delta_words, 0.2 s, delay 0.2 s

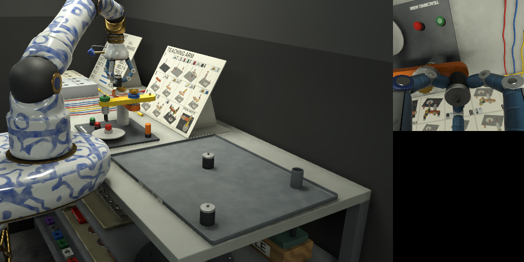R -288 344 1550, 0 100 1, 19 -1 98, 28, tips 0 -23 132, 19 10 132, -18 10 132. Base. Camera 499, 1 32 95, 100 -3 0

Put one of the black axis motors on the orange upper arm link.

R down 10 tipaway 0 close 15t500512493i481490487m519491488 B500500500
